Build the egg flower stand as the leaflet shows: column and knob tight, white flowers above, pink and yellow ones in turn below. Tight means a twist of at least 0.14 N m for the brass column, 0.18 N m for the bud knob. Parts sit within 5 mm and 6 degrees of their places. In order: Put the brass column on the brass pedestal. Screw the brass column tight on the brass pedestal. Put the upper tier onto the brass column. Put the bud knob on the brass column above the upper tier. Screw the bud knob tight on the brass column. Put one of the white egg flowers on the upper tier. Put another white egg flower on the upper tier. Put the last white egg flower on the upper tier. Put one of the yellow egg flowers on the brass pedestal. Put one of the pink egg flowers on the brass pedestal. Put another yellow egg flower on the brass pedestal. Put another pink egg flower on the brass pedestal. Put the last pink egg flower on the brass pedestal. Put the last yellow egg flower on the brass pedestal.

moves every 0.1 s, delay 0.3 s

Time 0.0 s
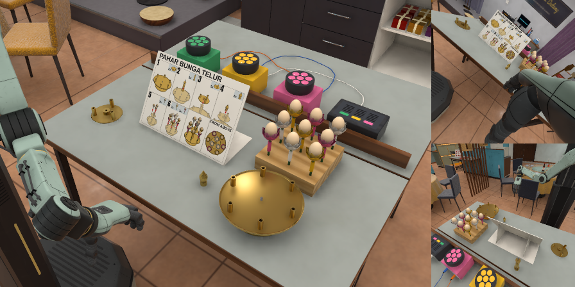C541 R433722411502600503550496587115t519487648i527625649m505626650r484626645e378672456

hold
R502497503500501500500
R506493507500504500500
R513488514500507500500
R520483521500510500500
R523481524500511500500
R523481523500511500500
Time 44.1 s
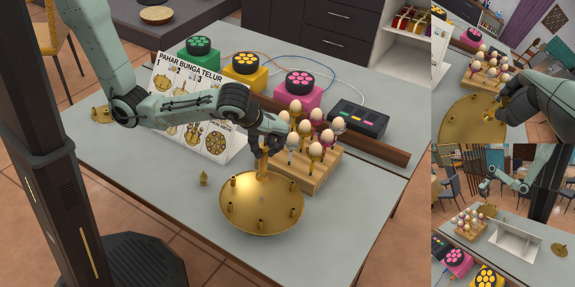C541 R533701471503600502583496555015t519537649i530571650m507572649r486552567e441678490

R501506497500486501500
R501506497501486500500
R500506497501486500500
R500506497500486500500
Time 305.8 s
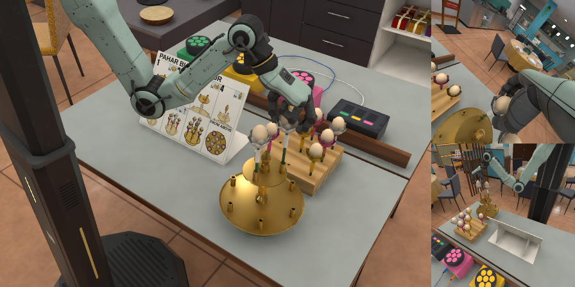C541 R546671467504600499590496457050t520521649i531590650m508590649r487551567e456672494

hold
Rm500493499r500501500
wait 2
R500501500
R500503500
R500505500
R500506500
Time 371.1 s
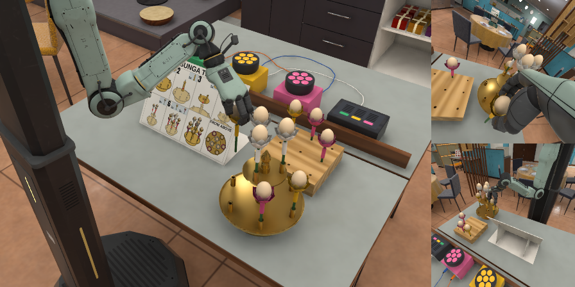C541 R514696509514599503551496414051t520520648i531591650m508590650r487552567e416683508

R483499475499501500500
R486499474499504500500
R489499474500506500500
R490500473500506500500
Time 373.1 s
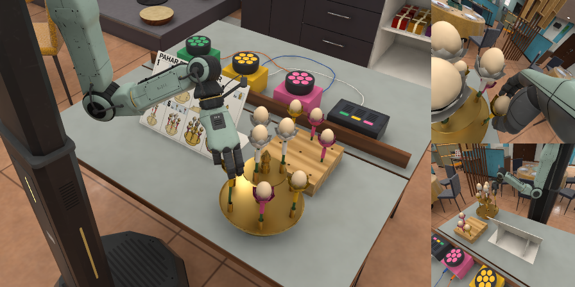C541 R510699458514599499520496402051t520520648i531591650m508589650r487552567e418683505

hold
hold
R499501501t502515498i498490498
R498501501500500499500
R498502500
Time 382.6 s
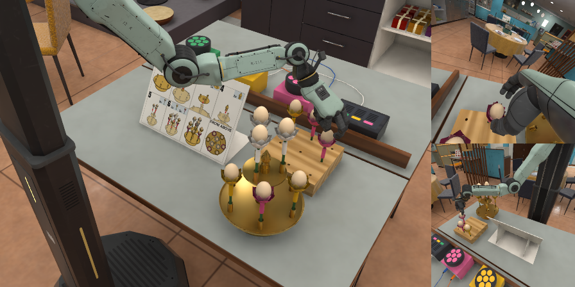C541 R589713515520598509557496418066t519513648i531599650m508598650r487548580e474661516

R500514499
R500512500
R501509500
hold
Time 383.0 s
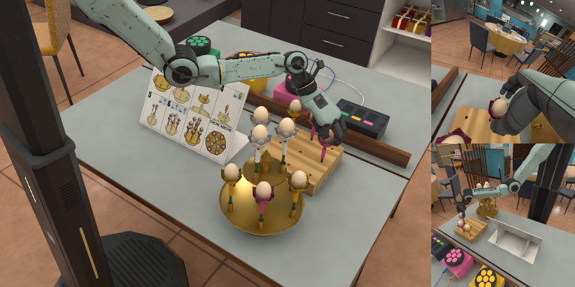C541 R589720515521597509557496418066t519513648i531599650m508598650r487548580e474661516

R500501500
hold
hold
hold
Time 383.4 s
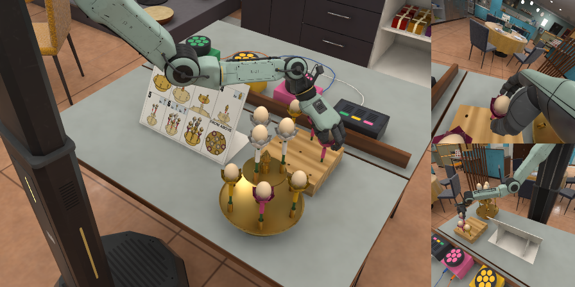C541 R590724514521597509557496418066t519513648i531599650m508598650r487548580e475660516

Rt500504500i500497500m500497500
Rt500505500i500495500m500495500
Rt500505500i500495500
Rt500504500i500495500m500495500
Rt500504500i500495500m500495500
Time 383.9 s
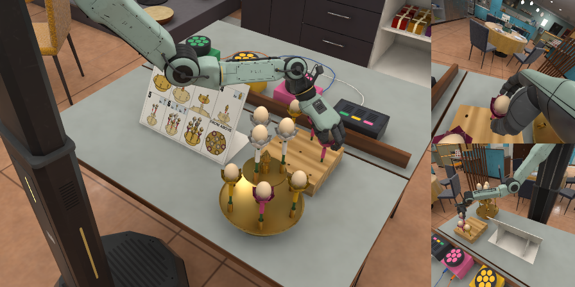C541 R590724514521597509557496418063t519515649i531597650m508597650r487548580e475661516

Rt500499500i500499500m500495500
Ri500501500m500495500
Rt500504500i500498500m500499500
Rt501511499i500495499m500498499r500500497
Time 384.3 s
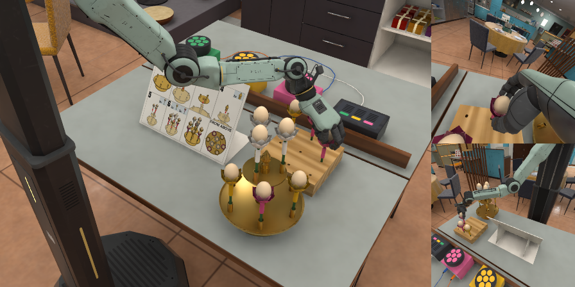C541 R590724514521597509557496418054t519518649i531593650m508591650r487548580e475661516

Rt501518498i499492499m500496499r500500496
Ri499492499m500494498
Rt501516498i499491499m500492498r500500496
Ri499490499
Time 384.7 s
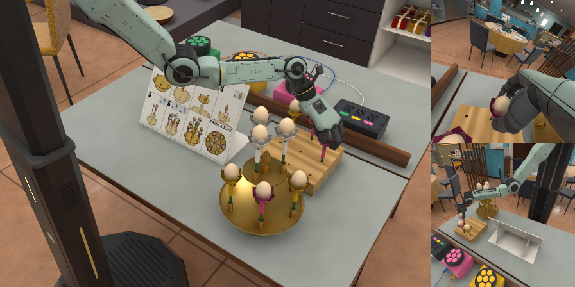C541 R590724514521597509557496418053t520519649i531592650m508590650r487548578e475661516

Rr500500497
Rr500501497
hold
Rr500501497
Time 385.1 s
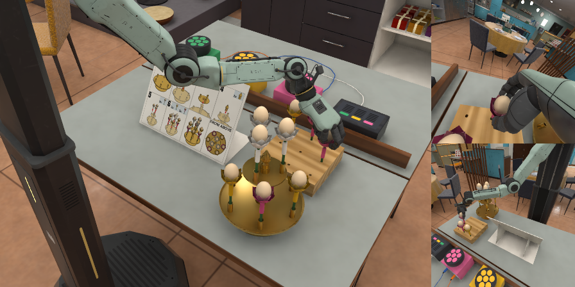C541 R590724514521597509557496418051t519520649i531591650m508589649r487548574e475661516

hold
Rr500501497
hold
hold
R500497500r499501499
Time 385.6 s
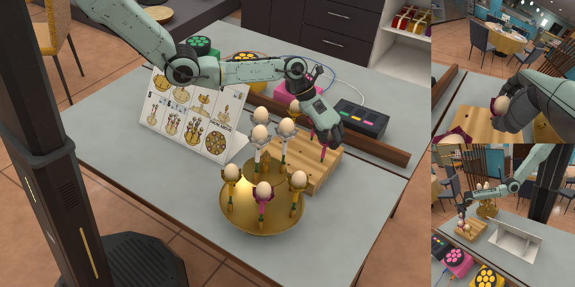C541 R590724514521597509557496418051t519520649i531591650m508589649r487550570e475661516

R500493500
R500489500
R500487501
R500486501
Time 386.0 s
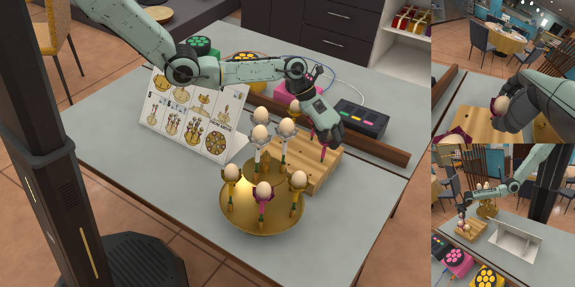C541 R590724514521597509557496418051t519520649i531591650m508589649r487551568e475661516

R500485501
R500486500
R500486499
R500486499
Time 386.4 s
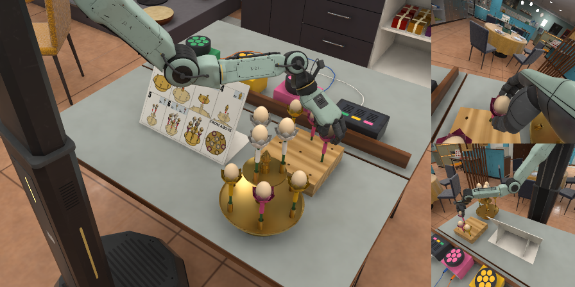C541 R590719515521597509557496418051t519520649i531591650m508589649r486551567e474661516

R499484500
R497477501
R494471501
R486475501500499500500
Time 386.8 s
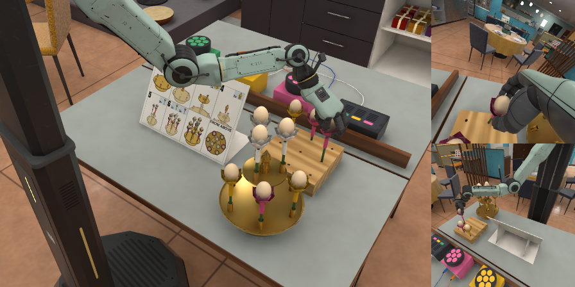C541 R590712514521597509557496418051t519520649i531591650m508589649r486551567e474661516

R478483502
R473489504500499501500
R471493505500499501500
R471496506
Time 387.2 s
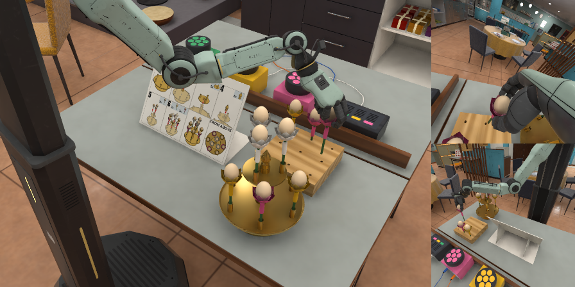C541 R587702515521597509557495418051t519520649i531591650m508589649r486551567e472663516

R472497507500499500500
R472498507500498500500
R471498506
R469498505500499501500
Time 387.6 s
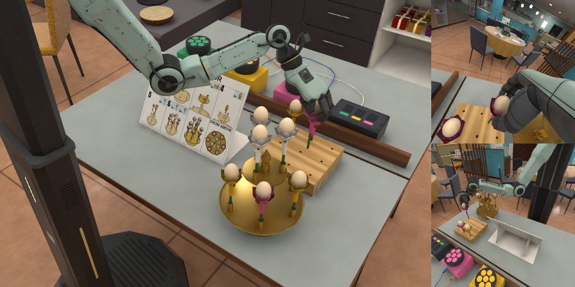C541 R574698517521597510558495419051t519520649i531591650m508589649r486551567e462669516

R468499505
R468500505500499501500
R469500504
R470500502
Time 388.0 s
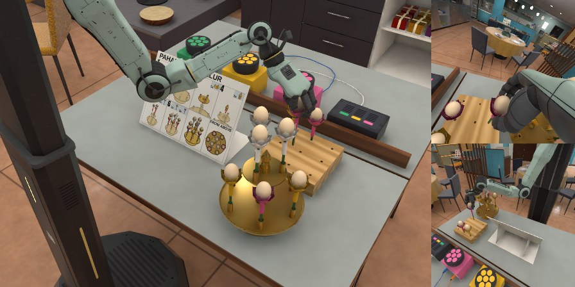C541 R562697520521597510560495420051t519520649i531591650m508589649r486551567e452675516

R470500500
R469501497
R468502495
R467501493
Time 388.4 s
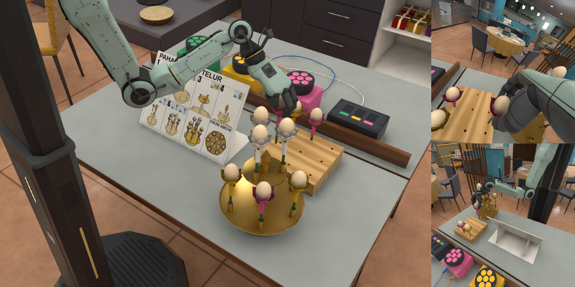C541 R548696521521597510560495420051t519520649i531591650m508589649r486551567e441679515

R468500492500501501500
R470499491
R472499489500501500500
R473500485
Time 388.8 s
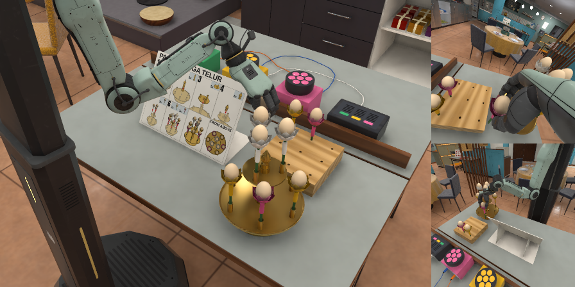C541 R534697519521597510560495420051t519520649i531591650m508589649r486551567e428682511

R475501482500501501500
R478502479500503501500
R481502476500504500500
R484502473499504500500
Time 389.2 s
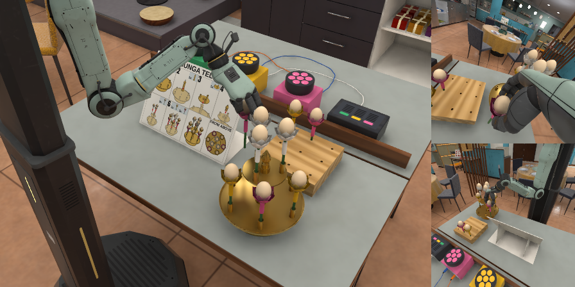C541 R521696514521597510559495419051t519520649i531591650m508589649r486551567e416683508

R487502471499505501500
R489502472500506500500
R490502473500506500500
R496504473499506500500
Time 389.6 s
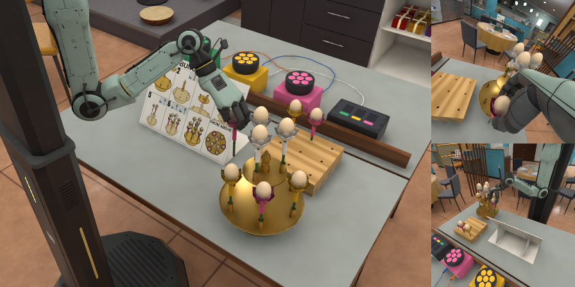C541 R512697504521597509555495417051t519520649i531591650m508589649r486551567e406683506

R504505474499506500500
R508504480499505500500
R509503487499503500500
R506502494
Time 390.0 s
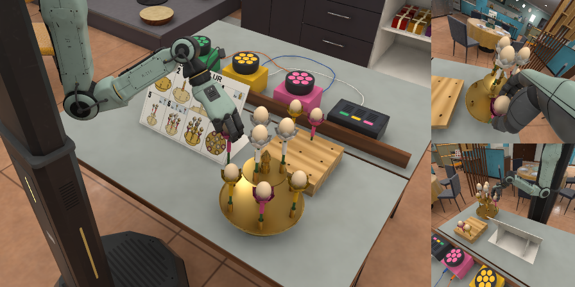C541 R509698492522597507548496412051t519520649i531591650m508589649r486551567e402683506

hold
hold
hold
R500499500
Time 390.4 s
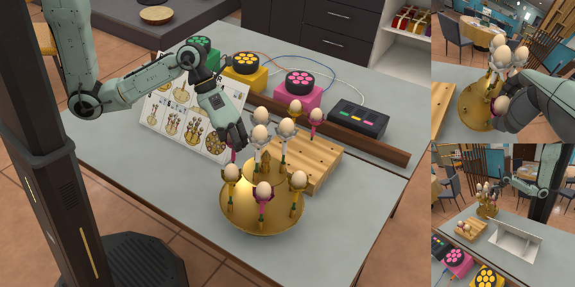C541 R512700485522597506544496410051t519520649i531591650m508589649r486551567e406683507

hold
hold
hold
R501501498501500500500
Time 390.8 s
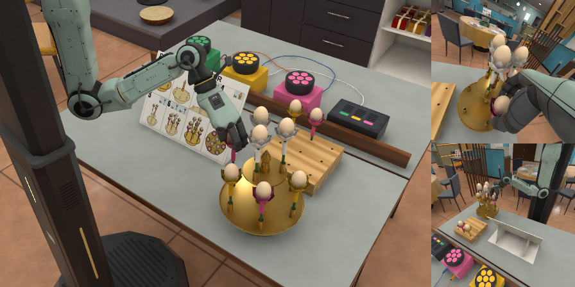C541 R512700485522597505544495410051t519520649i531591650m508589649r486551567e406683507

R503502497
R503501498501500500500
hold
R500502500
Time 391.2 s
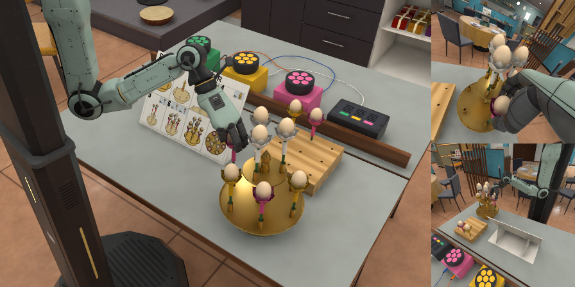C541 R512700485522597506543496410051t519520649i531591650m508589649r486551567e406683507

R500503500
R500504500
R501504500
R501503499
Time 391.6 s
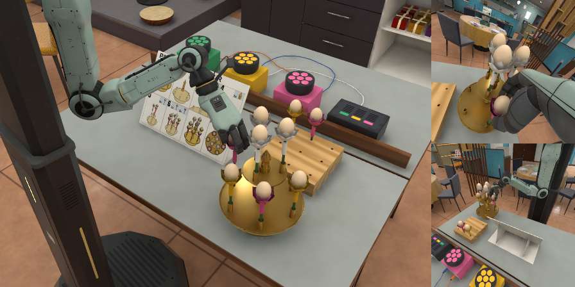C541 R513701485522597507544496410051t519520649i531591650m508589649r486551567e407683507

R501502499
hold
hold
hold
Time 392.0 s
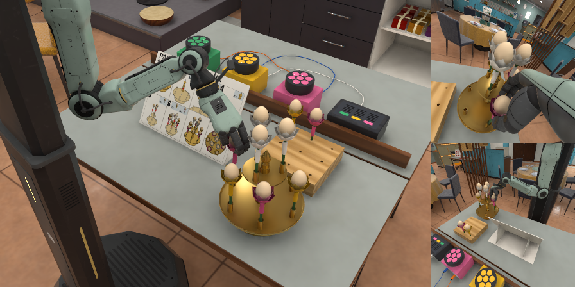C541 R513702484522597507544497410051t519520649i531591650m508589649r486551567e406683507

R500500500
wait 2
R499501500
R499502500
R499504500
R499505501
R499506501
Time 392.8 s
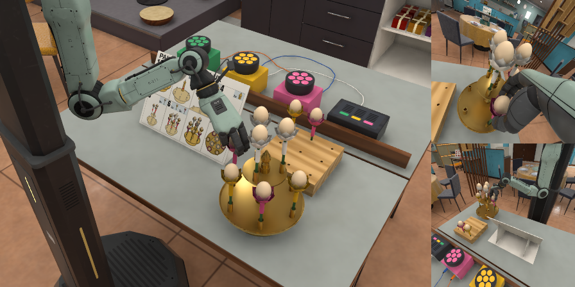C541 R513703484522597507544497410051t519520649i531591650m508589649r486551567e406683507

R499506500
R499506500
R499505501
R499504501
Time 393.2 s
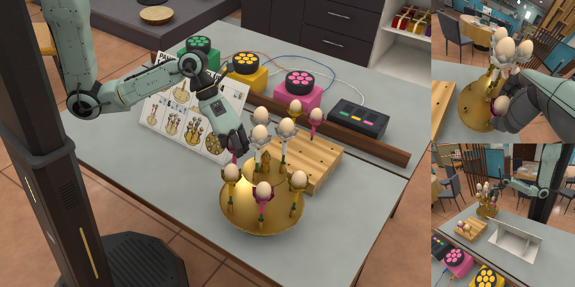C541 R513705485522597507543496410051t519520649i531591650m508589649r486551567e405683507

R499504501
R499503500
R500502500
R500501500
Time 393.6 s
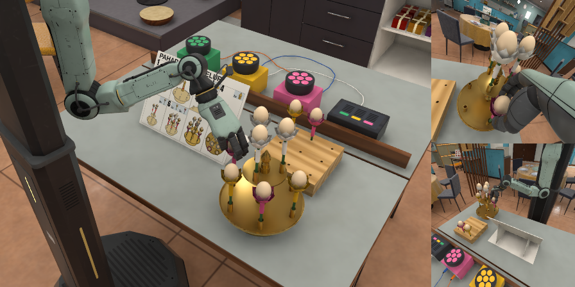C541 R512707485522597507543496410051t519520649i531591650m508589649r486551567e403683507

hold
hold
Rt501508499i500496499m500497499
Rt501500500i500499500m500499500
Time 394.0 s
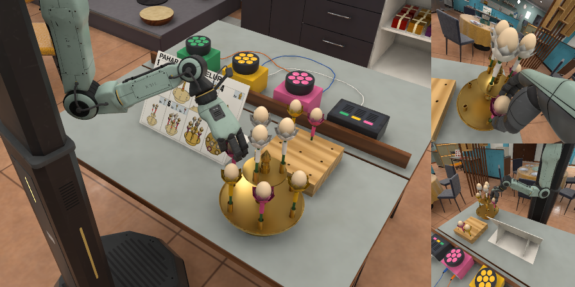C541 R512709485522597507543496410052t519519649i531592650m508589649r486551567e403683507

Rt500499500i500501500m500501500
hold
Rt499500500i500501500m500501500
Rt500499500i500501500m500501500
Rt500495500i500505500m500506500r500500501
Rt500494500i500506500m500508500r500498506
Ri500504500r501499506
Rt500499500r501499506
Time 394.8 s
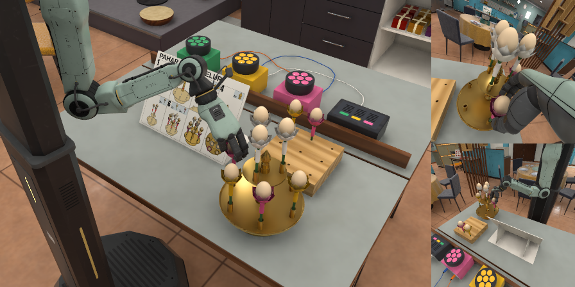C541 R512709485522597507543496410056t519517649i531593650m508591650r486551567e403683507

Rt500501500r501499506
Rr500499506
hold
hold
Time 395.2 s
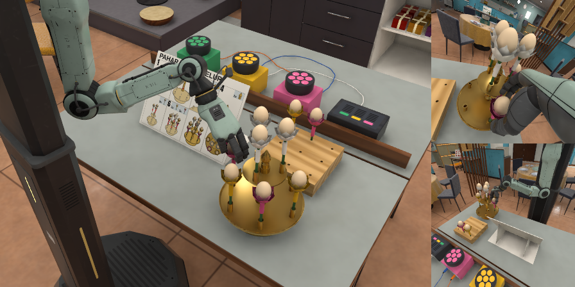C541 R512708485522597507543496410066t519513649i531598650m508598650r487550574e403683507

hold
hold
R498492499
R496482498
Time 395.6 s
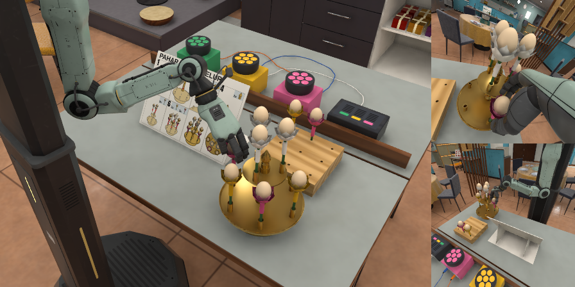C541 R512709485522597507543496410065t519514649i531598650m508598650r487549579e403683507

R492472500
R487468503499499500500
R482475513499496501500
R481485523499492502500
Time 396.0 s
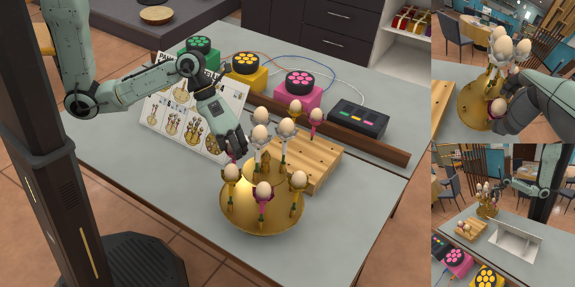C541 R511703484522597507543496410065t519514649i531598650m508598650r487549579e403683507

R488492531498490503500
R499496535498489503500
R513498536498488504500
R524500535498487504500
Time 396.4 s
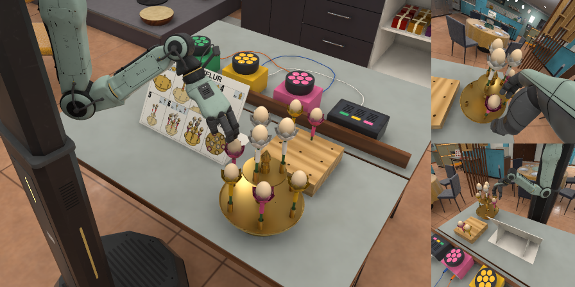C541 R504694491521598506550495414065t519514649i531598650m508598650r487549579e400683506

R529501533498487504500
R530501531498487503500
R528500529498487503500
R526499526498486503500
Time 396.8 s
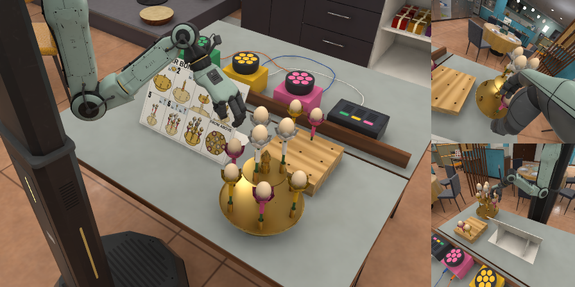C541 R510693506514599505565495424065t519514649i531598650m508598650r487549579e407683506

R526499521497486502500
R526500515496487502500
R527500511496487502500
R527499509496487502500
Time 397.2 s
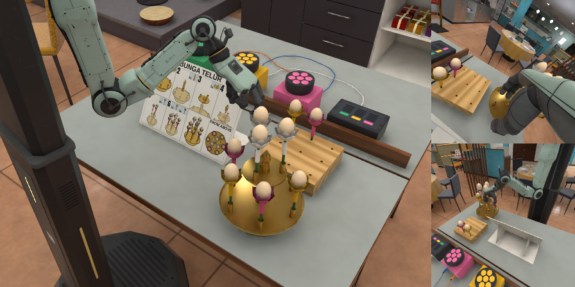C541 R522693518509600503579495439065t519514649i531598650m508598650r487549579e421683509

R528498508495487502500
R529498507495487501500
R529499508496487501500
R530500509496487502500
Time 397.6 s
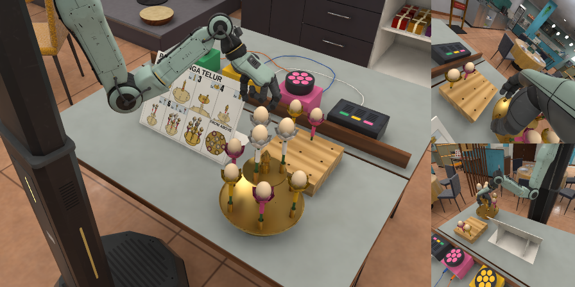C541 R534693523504600498590495457065t519514649i531598650m508598650r487549579e432681512

R530500509495487502500
R530500510495486501500
R530501511495487500500
R530502512495487499500
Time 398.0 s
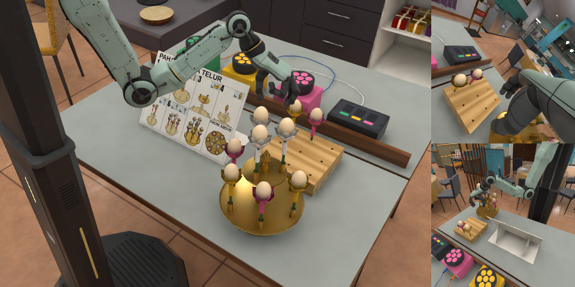C541 R547693526502600491597496476065t519514649i531598650m508598650r487549579e443678515

R531505512495487499500
R532508512495487499500
R530509513495487499500
R528510514495487498500
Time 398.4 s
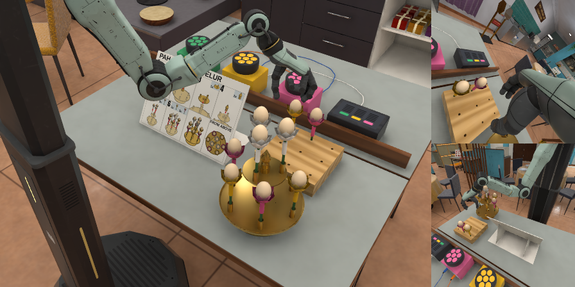C541 R560693531503599483600496496065t519514649i531598650m508598650r487549579e454674517

R527513515495487498500
R525515515495487499500
R523520515496488499500
R521525515498490498500
